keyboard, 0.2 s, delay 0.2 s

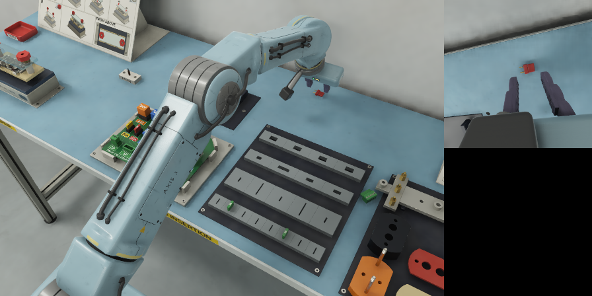R 201 664 816, 21 92 33, 85 0 -53, 35. Camera 703, -3 74 67, 100 5 0

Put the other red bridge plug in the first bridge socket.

> d2 f9 w2
